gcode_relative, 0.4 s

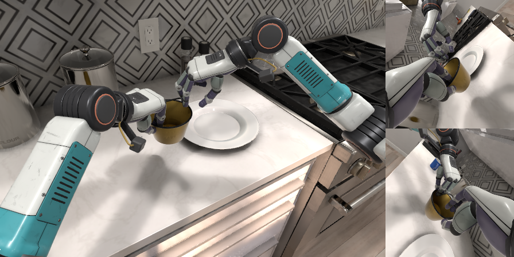R 612 -70 186, 24 15 -96, 36 90 23, 28, tips 15 26 122, 23 68 123, 6 70 123, -9 31 78, -18 32 70. L 613 35 146, 31 -23 -92, -35 88 -33, 0, tips 16 -40 122, 24 -55 121, 9 -53 123, -8 -29 64, -17 -31 56. Camera 159 218 520, 67 -42 -61, -52 -86 3

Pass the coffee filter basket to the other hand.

T1 G91 G1 X1.4 Y1.3 Z-9.4 A-0.1 B-0.7 C0.0 S9.3
T1 M100 (thumb) -0.7 3.3 -0.8
T1 M100 (index) 0.0 -2.4 0.0
T1 M100 (middle) 0.0 -3.5 -0.6
T1 M100 (ring) 0.1 -0.4 -0.9
T1 M100 (little) 0.4 -0.5 -1.5
T2 G91 G1 X-0.6 Y0.3 Z0.6
